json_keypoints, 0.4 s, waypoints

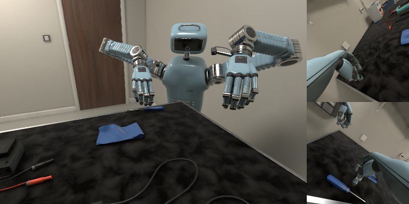R 516 -82 63, 7 5 -100, 87 49 9, 34, tips 16 63 127, 25 114 128, 7 114 127, -11 114 122, -27 117 107. L 590 229 132, 0 0 -100, -100 0 0, 20, tips 16 -71 126, 25 -107 127, 6 -108 127, -12 -108 122, -28 -111 106. Camera 1134 183 334, -86 -33 -38, -36 93 1
{"right": {"points": [506.9, -88.0, 182.1, 492.0, -95.3, 60.2, 539.0, -68.5, 65.0], "thumb": [15.8, 62.9, 127.2], "index": [25.0, 113.6, 127.6], "middle": [6.8, 113.9, 127.5], "ring": [-11.2, 114.2, 122.4], "little": [-27.3, 116.6, 106.6]}, "left": {"points": [589.4, 229.0, 252.3, 569.7, 229.4, 132.3, 609.8, 229.2, 132.4], "thumb": [16.0, -70.7, 126.3], "index": [25.1, -107.0, 127.1], "middle": [6.3, -107.5, 127.0], "ring": [-11.6, -107.6, 122.4], "little": [-27.7, -110.7, 106.2]}}

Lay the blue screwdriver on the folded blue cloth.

{"right": {"points": [474.8, -66.1, 180.2, 448.3, -79.7, 60.1, 501.0, -50.9, 60.3], "thumb": [15.9, 60.8, 127.4], "index": [25.0, 117.1, 127.6], "middle": [6.8, 117.4, 127.6], "ring": [-11.2, 118.3, 122.3], "little": [-27.4, 120.7, 106.5]}, "left": {"points": [589.3, 229.0, 252.4, 569.8, 229.3, 132.4, 609.8, 229.2, 132.5], "thumb": [16.0, -70.3, 125.8], "index": [25.1, -106.9, 127.1], "middle": [6.3, -107.6, 126.8], "ring": [-11.6, -107.8, 122.4], "little": [-27.0, -110.9, 105.9]}}
